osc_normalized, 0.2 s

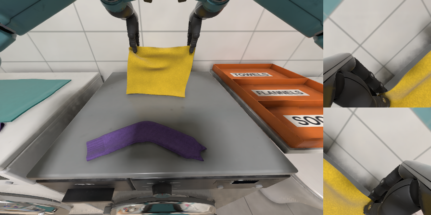R 719 -108 176, 20 0 -98, 98 0 20, 0, tips 16 34 125, 21 49 125, 8 49 125. L 721 95 176, 19 1 -98, -98 0 -19, 0, tips 15 -34 125, 21 -49 125, 3 -47 123. Base. Head 0 40. Camera 282 0 260, 76 0 -65, 0 -100 0

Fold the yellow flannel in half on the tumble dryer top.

[0.035, 0.000, 0.140, 0.001, 0.019, 0.001, 1.00, 0.000, 0.000, 0.000, 0.000, 0.000, 0.000, 0.000, 0.000, 0.000, 0.035, 0.004, 0.135, -0.001, 0.017, -0.002, 1.00, 0.000, 0.000, 0.000, 0.000, 0.000, 0.000, 0.000, 0.000, 0.000, 0.000, 0.000, 0.000, 0.000, 0.000]
